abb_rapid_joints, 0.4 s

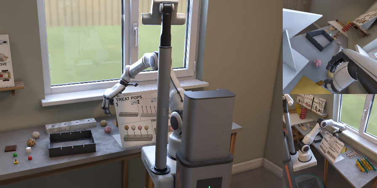R joints -12 40 77 16 82 -130, 641 256 108, 0 0 -100, -20 98 0, 38, tips 19 35 178, 34 94 178, 9 94 178, -14 57 94, -30 56 84. Torso joints 480. Base. Camera -1197 548 832, 92 -24 -30, -25 -97 2
MoveAbsJ [-11.7,39.6,76.8,16.4,82.0,-130.0], vmax, fine, tool0;
g_MoveTo 37.7;
Set_thumb [18.7,34.8,177.9];
Set_index [33.7,93.8,178.2];
Set_middle [8.8,93.7,177.9];
Set_ring [-14.0,57.2,93.8];
Set_little [-30.4,55.7,84.3];
Set_torso [480.0];
Set_base [0.0,0.0,0.0];

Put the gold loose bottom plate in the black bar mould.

MoveAbsJ [-10.1,39.3,76.9,15.8,83.3,-131.6], vmax, fine, tool0;
g_MoveTo 36.3;
Set_thumb [21.3,37.7,176.7];
Set_index [33.6,94.1,178.2];
Set_middle [8.8,95.5,177.8];
Set_ring [-14.0,57.3,94.2];
Set_little [-30.4,56.1,84.5];
Set_base [-0.1,-0.1,0.0];
